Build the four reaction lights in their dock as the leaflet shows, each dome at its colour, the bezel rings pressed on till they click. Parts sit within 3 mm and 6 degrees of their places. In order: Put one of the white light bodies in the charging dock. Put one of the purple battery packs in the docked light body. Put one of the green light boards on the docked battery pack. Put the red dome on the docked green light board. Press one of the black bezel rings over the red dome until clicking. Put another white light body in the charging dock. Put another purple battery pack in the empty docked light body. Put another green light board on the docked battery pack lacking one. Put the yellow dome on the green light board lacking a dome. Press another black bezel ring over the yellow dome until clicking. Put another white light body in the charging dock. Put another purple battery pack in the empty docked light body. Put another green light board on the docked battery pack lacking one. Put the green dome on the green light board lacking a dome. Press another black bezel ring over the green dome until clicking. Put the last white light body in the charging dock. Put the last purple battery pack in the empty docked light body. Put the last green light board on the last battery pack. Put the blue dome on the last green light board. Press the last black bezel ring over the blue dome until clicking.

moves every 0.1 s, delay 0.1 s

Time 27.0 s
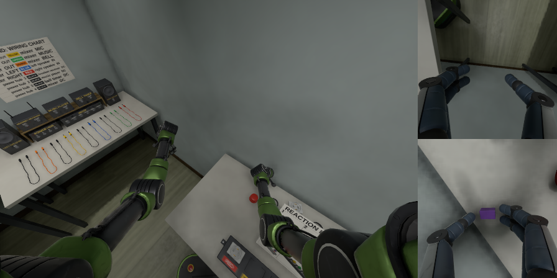C549 R591741368512599506412513454042t500470646i512529647m488529647e558652278 L434695400500600500421500561062t500540645i512461646m488461646e446632303

R500501499
R500502499t500505500i500495500m500495500
Rt500508500i500492500m500492500
Rt500505499i500496499m500496499
Rt500510497i500492498m500492498
Rt500515495i500488497m500488497
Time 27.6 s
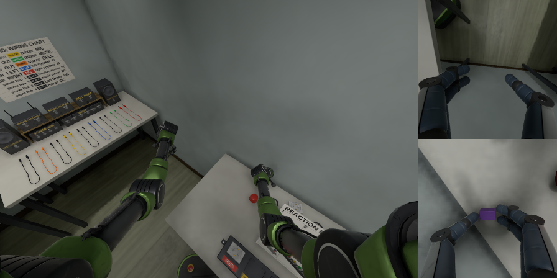C549 R591742368512599506412513454030t500476646i512523646m488524647e559651278 L434695401500600500421500561062t500540645i512461646m488461646e446632303

R501500499t500514495i500489497
R500498499500500500500i500489497m500490497
R499488497t500512496
R497476495
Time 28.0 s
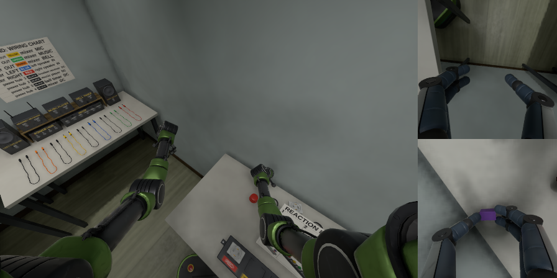C549 R591742368512599506412513454023t500481644i512520646m488520646e558651278 L434695401500600500421500561062t500540645i512461646m488461646e446632303

R492466490500498500500
R484460484500496500500
R469458470500494500500
R455458458500491500500
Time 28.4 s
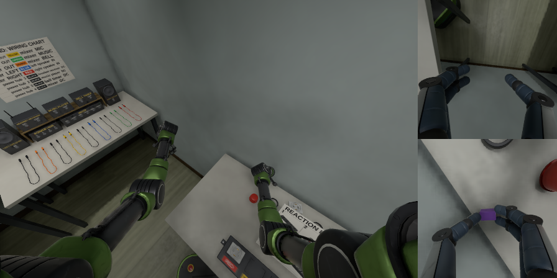C549 R589733365511599507413513453022t500481644i512520646m488520646e557654271 L434695400500600500421500561062t500540645i512461646m488461646e445632303

R442464447500489500500
R435470441499488500500
R431479438499487500500
R431486437499486501500
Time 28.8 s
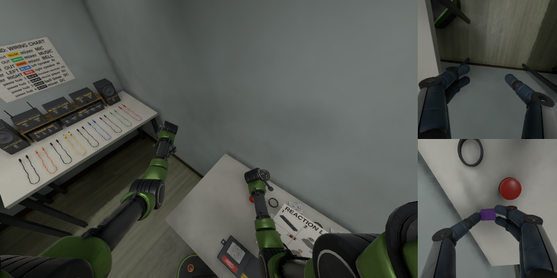C549 R573721351511599508418514444022t500481644i512520646m488520646e554657250 L434695401500600500421500561062t500540645i512461646m488461646e446632303

R431492436499486501500
R432496436500486501500
R431499435500486501500
R431500434500486501500
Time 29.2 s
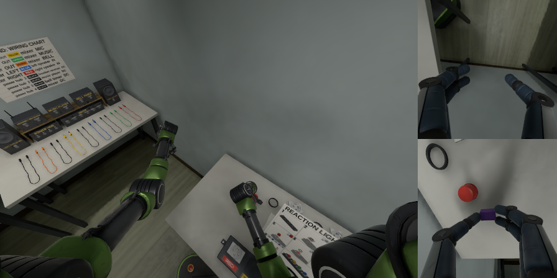C549 R550717331510599509428514432022t500481644i512520646m488520646e559656232 L434695401500600500421500561062t500540645i512461646m488461646e446632303

R430501434499486501500
R430501435499487501500
R432502438499487501500
R436502442499488501500
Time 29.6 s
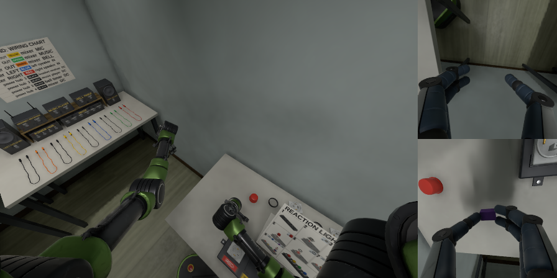C549 R528717311509599511439514422022t500481644i512520646m488520646e571654229 L434695401500600500421500561062t500540645i512461646m488461646e446632304

R448501452499490501500
R460500463499493501500
R475499477
hold
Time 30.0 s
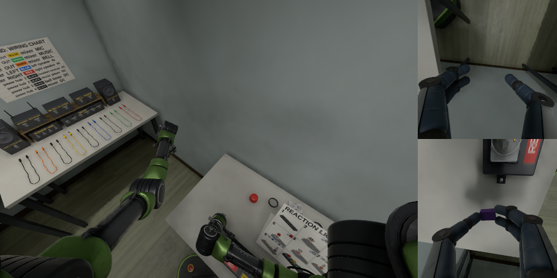C549 R510718295507599512449514415022t500481644i512520646m488520646e575654237 L434695401500600500421500561062t500540645i512461646m488461646e446632304

R495500494499499500500
hold
hold
hold
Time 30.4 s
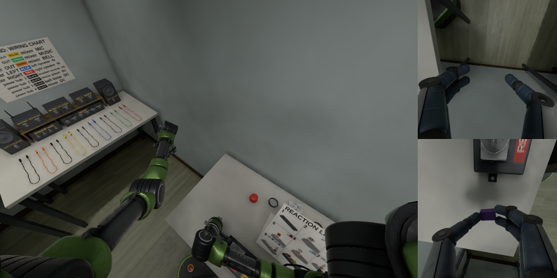C549 R507718292507599511450513414022t500481644i512520646m488520646e574655239 L434695401500600500421500561062t500540645i512461646m488461646e446632304

B498496495
B493486481
R502499499 B487474463
B481465450
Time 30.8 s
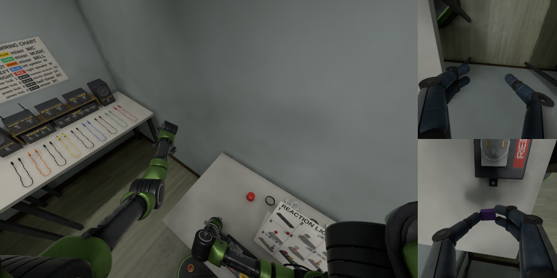C549 R509718291508599511450513414022t500481644i512520646m488520646e576655239 L435696400501600500421501561062t500540645i512461646m488461646e447632302

B479461445
B480462448
B485471459
B492485478
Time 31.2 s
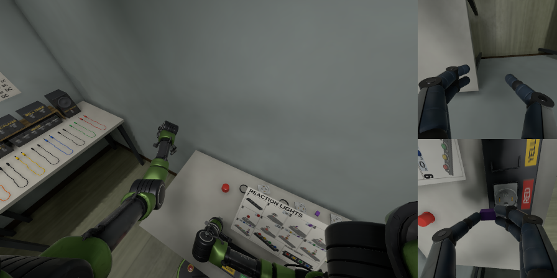C549 R506718292506599511450513414022t500481644i512520646m488520646e569655240 L433694401499600500421499561062t500540645i512461646m488461646e439632303

hold
hold
Rt500511497i500489497m500489497
hold
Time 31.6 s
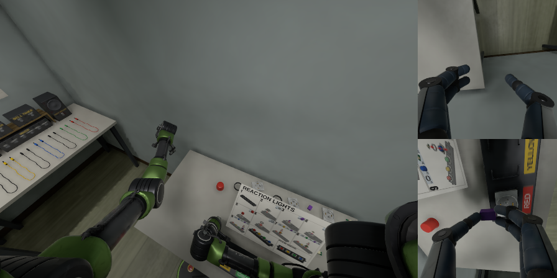C549 R507718292507599511450513414022t500481644i512520646m488520646e574655239 L433695401500600500421500561062t500540645i512461646m488461646e447632304

hold
hold
hold
hold
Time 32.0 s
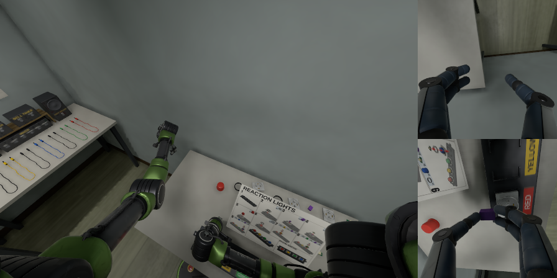C549 R507718292507599511450513414022t500480645i512519646m488519646e573655239 L434694401499600500421499561062t500540645i512461646m488461646e445632304

hold
R497500500
hold
hold
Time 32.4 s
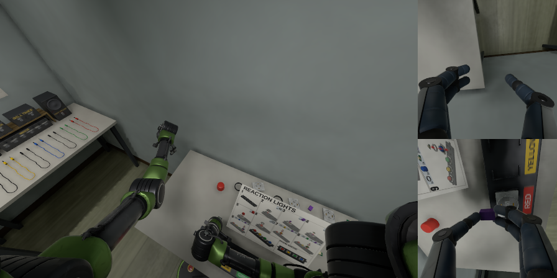C549 R507718292507599511450513414022t500480645i512519646m488519646e575655238 L434695401500600500421500561062t500540645i512461646m488461646e446632303

hold
R494501491500499501500
R486503484499498501500
R479512478499498501500
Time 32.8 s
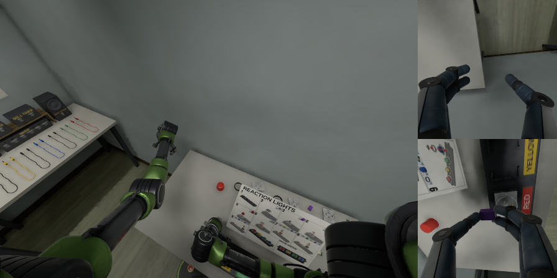C549 R506718291506599511451513414022t500480645i512519646m488519646e574655239 L434695401500600500421500561062t500540645i512461646m488461646e445632304

R477520477499498502500
R483525482
R490524488499499501500
R496517493
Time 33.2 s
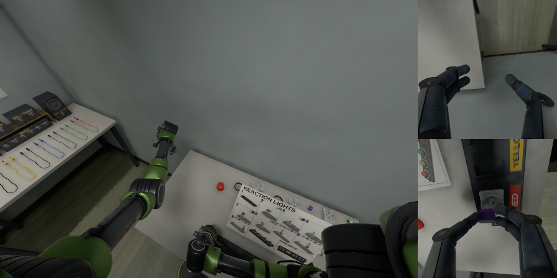C549 R500723285505599511452512413022t500480645i512519646m488519646e572656242 L434695401500600500421500561062t500540645i512461646m488461646e446632303

hold
hold
hold
hold
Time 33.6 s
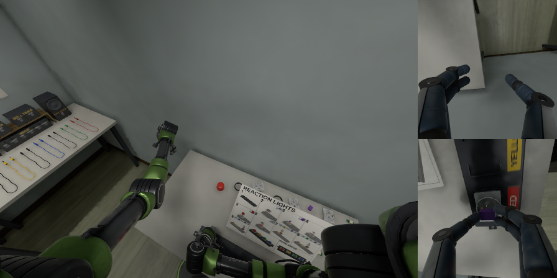C549 R499727283505599510452511413022t500480645i512519646m488519646e570656243 L434695401500600500421500561062t500540645i512461646m488461646e446632304

R499507501501499500500
R498513503501498499500
R498513503
hold
R499503500
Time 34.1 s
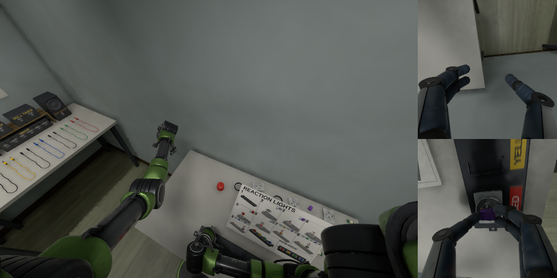C549 R499730284505599510454512412022t500480645i512519646m488519646e569656243 L434695401500600500421500561062t500540645i512461646m488461646e446632304

hold
hold
hold
R500505498
R501510498
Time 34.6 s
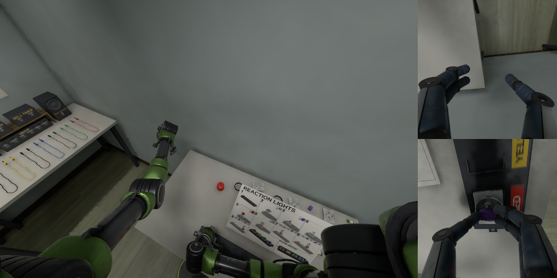C549 R498731284505599511454512412022t500480645i512519646m488519646e568656243 L434695401500600500421500561062t500540645i512461646m488461646e446632304

R501510498
hold
hold
hold
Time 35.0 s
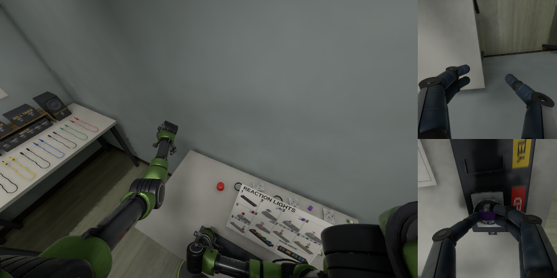C549 R498734284505599511454512412022t500480645i512519646m488519646e568656243 L434695401500600500421500561062t500540645i512461646m488461646e446632304

R500500498
R500499498t500509497i500493498m500493498 L500499499
Rt500503499i500498499m500498499
R500499499t500499500i500501500m500501500
Rt500498500i500502500m500502500
Rt500498500i500502500m500503500
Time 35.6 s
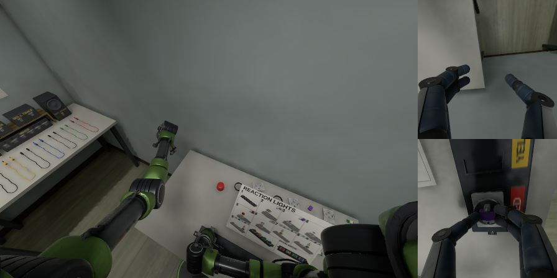C549 R498734284505599510454512412024t500478645i512520646m488520646e568656243 L434695401500600500421500561062t500540645i512461646m488461646e446632304

Ri500502500m500502500
R501497499t500499500m500502500
R500485499i500502500
R500472499499500500500t500502501i500499501m500499501
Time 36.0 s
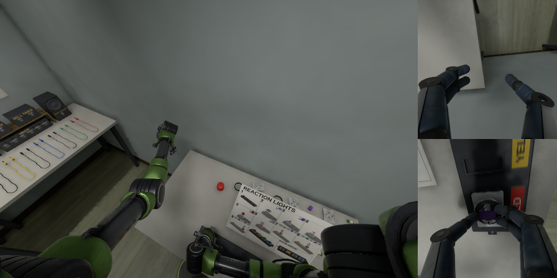C549 R498733284505599511454512412028t500476645i512522646m488522646e568656243 L434695401500600500421500561062t500540645i512461646m488461646e446632304

R500466499496500502500t500503499i500498500m500499500
R501469500493500504500t500502501i500498501m500498501
R501478501492500504500t500504499i500498500m500497500
R501487501493500504500t500509497i500494498m500493498
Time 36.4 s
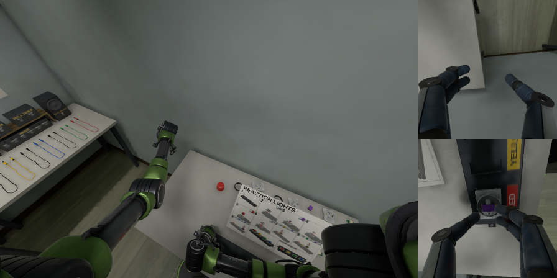C549 R498725284503600507454508412025t500479645i512521646m488521646e571656242 L434695401500600500421500561062t500540645i512461646m488461646e446632304

Rt500499500i500499500m500499500
Rt500497501
R500498499499500501500m500503501
Rt500498501
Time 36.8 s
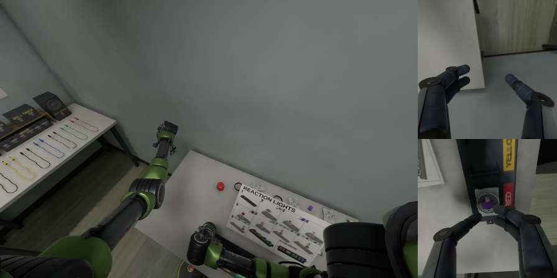C549 R499721284500600501454501411021t500481645i512519646m488518646e571655241 L434695401500600500421500561062t500540645i512461646m488461646e446632304

Ri500501500
R500500499
B498496500
B492486499
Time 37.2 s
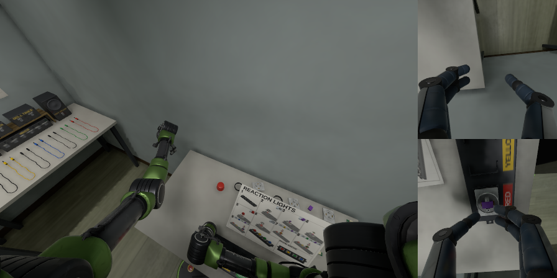C549 R499721284500600500454500411024t500479646i512520646m488520646e572655240 L434695401500600500421500561062t500540645i512461646m488461646e446632304

B485475499
B482470498
B485475498
B493488499
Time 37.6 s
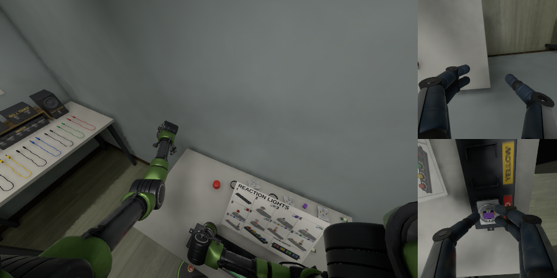C549 R500721283500600500454500411024t500479646i512520646m488520646e574655239 L435695400500600500421500561062t500540645i512461646m488461646e448632302

hold
hold
hold
hold
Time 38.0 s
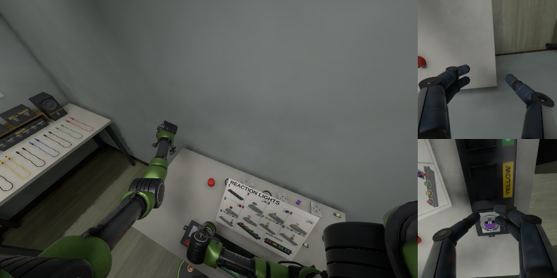C549 R497721285499600500454500411024t500479646i512520646m488520646e569656242 L432695401500600500421499561062t500540645i512461646m488461646e443632305

hold
hold
hold
hold
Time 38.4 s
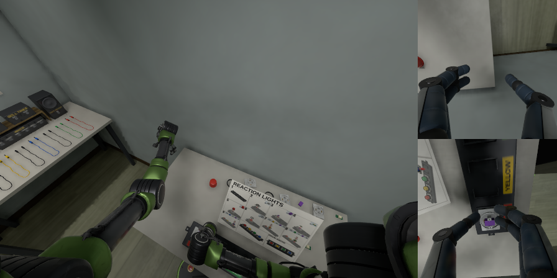C549 R499721284500600500454500411024t500479646i512520646m488520646e573655240 L435695400500600500421500561062t500540645i512461646m488461646e447632303

hold
hold
hold
hold
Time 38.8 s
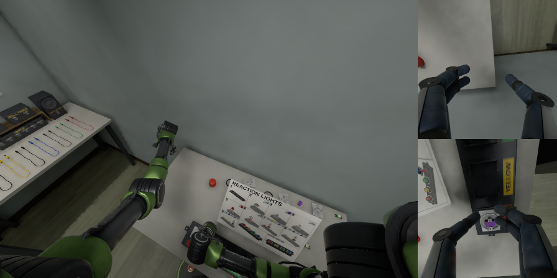C549 R499721284500600500454500411024t500479646i512520646m488520646e572655240 L434695401500600500421500561062t500540645i512461646m488461646e446632304

hold
B498499500
B491495500
B482490500
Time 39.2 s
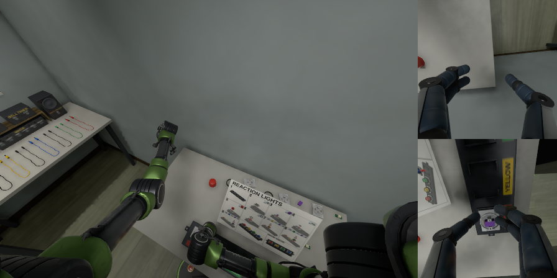C549 R498721284500600500454500411024t500479646i512520646m488520646e572655240 L434695401500600500421500561062t500540645i512461646m488461646e446632303

B473485500
B465481500
B457477501
B451473501
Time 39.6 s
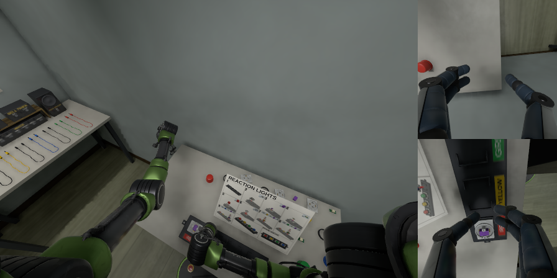C549 R499721283500600500454500411024t500479646i512520646m488520646e573655239 L435695400500600500421500561062t500540645i512461646m488461646e447633301

B446471500
B444469500
B442468500
B442468501
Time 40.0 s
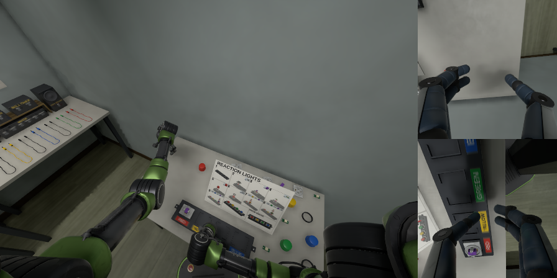C549 R499721284500600500454500411024t500479646i512520646m488520646e572655240 L434695401500600500421500561062t500540645i512461646m488461646e446632303

B444470501
B447471500
B451473500
B457476500
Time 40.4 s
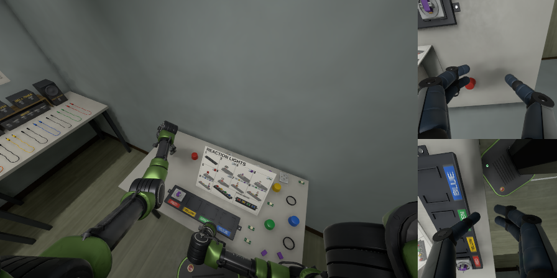C549 R498721285499600500454500411024t500479646i512520646m488520646e571655241 L434695401500600500421500561062t500540645i512461646m488461646e445632304

B464481500
B472485500
B481490501
B490495500
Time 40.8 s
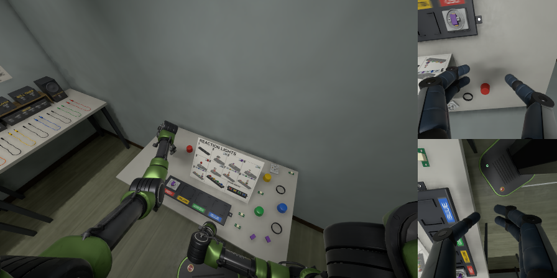C549 R498721285499600500454500411024t500479646i512520646m488520646e571655241 L433694402499600500421499561062t500540645i512461646m488461646e445632304

hold
hold
hold
hold
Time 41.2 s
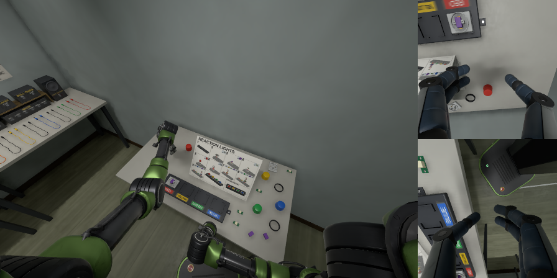C549 R498721285499600500454500411024t500479646i512520646m488520646e571655241 L434695401500600500421500561062t500540645i512461646m488461646e446632304

hold
hold
hold
hold
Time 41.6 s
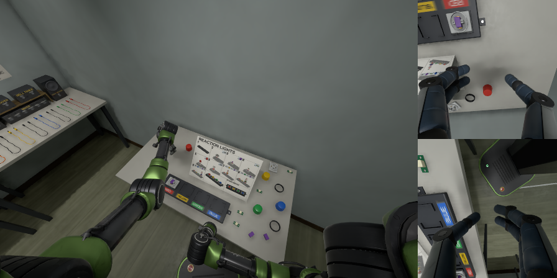C549 R498721284500600500454500411024t500479646i512520646m488520646e572655241 L434695401500600500421500561062t500540645i512461646m488461646e446632303

hold
R512500510
R527500520
R545499534
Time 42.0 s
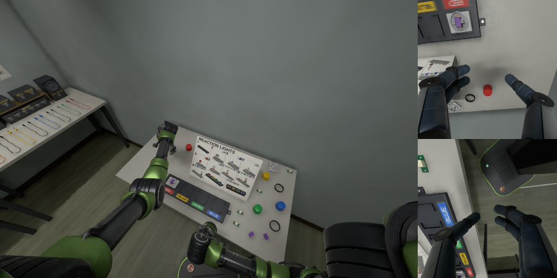C549 R499721285500600500454500411024t500479646i512520646m488520646e572655240 L434695401500600500421500561062t500540645i512461646m488461646e446632303

R558499544
R567498552501499500500
R572499556
R574499558
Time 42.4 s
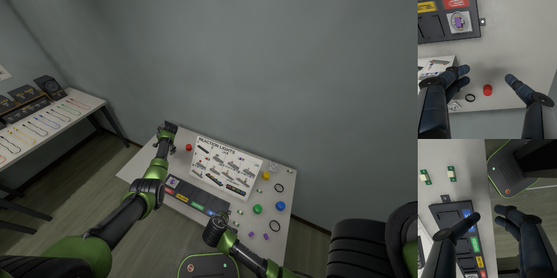C549 R515721298499600499454499411024t500479646i512520646m488520646e575653230 L434695401500600500421500561062t500540645i512461646m488461646e445632304

R574500559
R575501559
R576503559
R573504557
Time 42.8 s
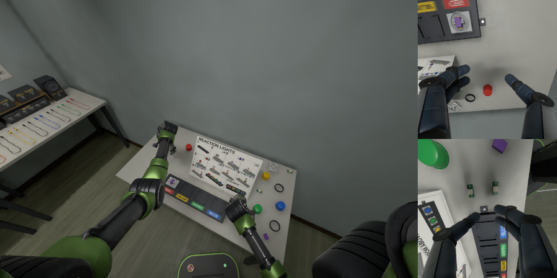C549 R538721317498600499455498411024t500479646i512520646m488520646e564654223 L434695401500600500421500561062t500540645i512461646m488461646e446632304

R568505553502499498500
R559505545
R552505539
R546508535 L500499498
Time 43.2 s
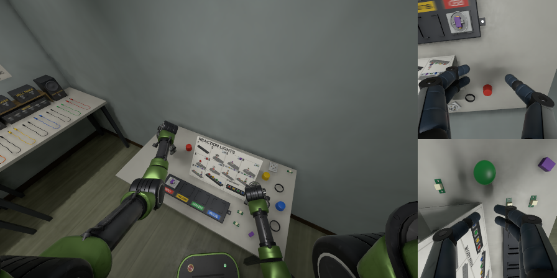C549 R560723334499600500455499411024t500479646i512520646m488520646e554656233 L434695401500600500421500561062t500540645i512461646m488461646e446632303

R544513535
R541519534
R538525532
R529529524
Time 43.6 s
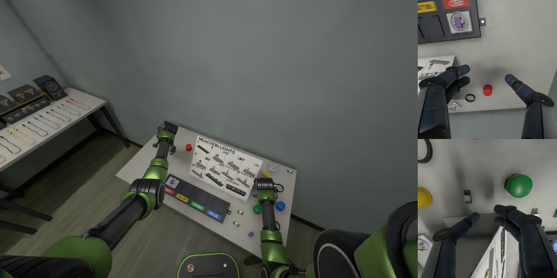C549 R574727346499600500455500410024t500479646i512520646m488520646e554657246 L434695401500600500421500561062t500540645i512461646m488461646e446632303

R520529516
R510521507
hold
hold
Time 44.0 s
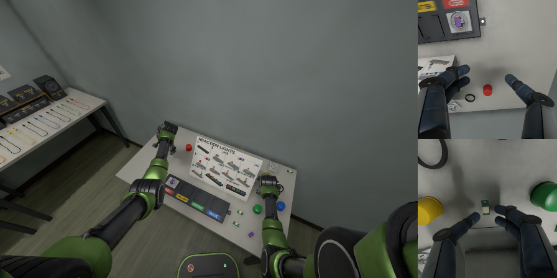C549 R582737352500600500455500411024t500479646i512520646m488520646e556657255 L434695400500600500421500561062t500540645i512461646m488461646e445632303

R500500499500500500500
hold
hold
hold
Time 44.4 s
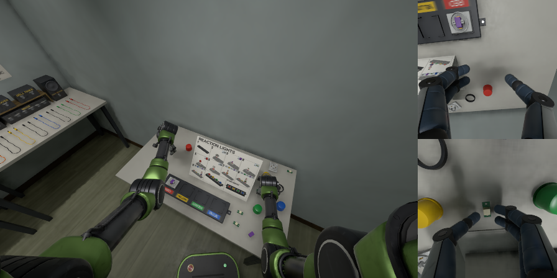C549 R582738353500600500455500411024t500479646i512520646m488520646e556657256 L434695401500600500421500561062t500540645i512461646m488461646e446632303

R500508500500499500500
R500516500
R500515499
R500509500
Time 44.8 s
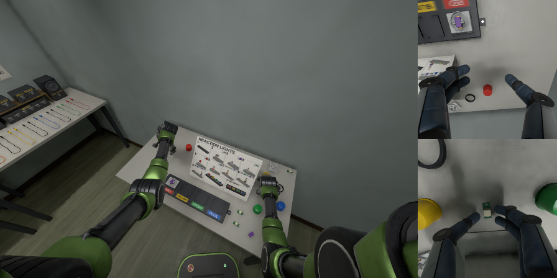C549 R582740353500600500456500410024t500479646i512520646m488520646e556657257 L434695401500600500421500561062t500540645i512461646m488461646e446632303

hold
hold
hold
hold
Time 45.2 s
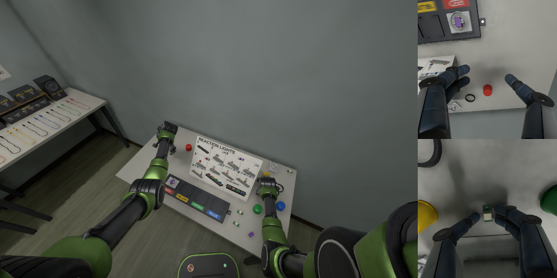C549 R582742353500600500456500410024t500479646i512520646m488520646e557656258 L434695401500600500421500561062t500540645i512461646m488461646e446632303

R499500498
Rt500504500i500496500m500496500
Rt500505500i500495500
R499501499t500505500m500495500
Rt500505500i500495500m500495500
Rt500503499i500498500m500498500
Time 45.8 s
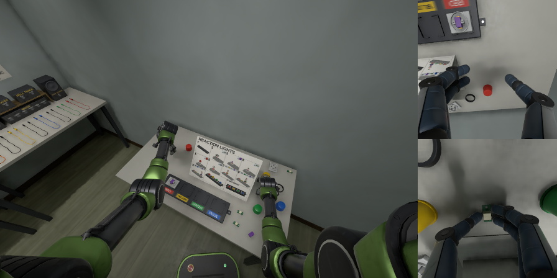C549 R582742353500600500456500410016t500483646i512516646m488516646e557656258 L434695401500600500421500561062t500540645i512461646m488461646e446632303

Rt500506498i500496499m500496499
R499498498500499500500t500506498i500496499m500496499
R499486498i500496499
R499472498
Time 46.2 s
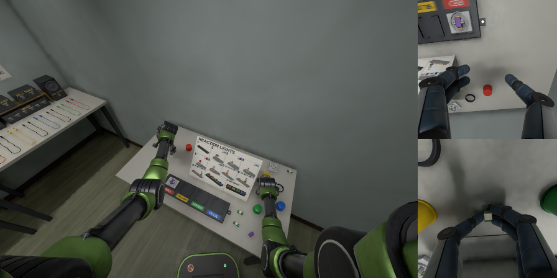C549 R582742353500600500456500410009t500487645i512513646m488513646e557656258 L434695401500600500421500561062t500540645i512461646m488461646e446632303

R497459498
R493452496i500496499
R486449493
R480448489
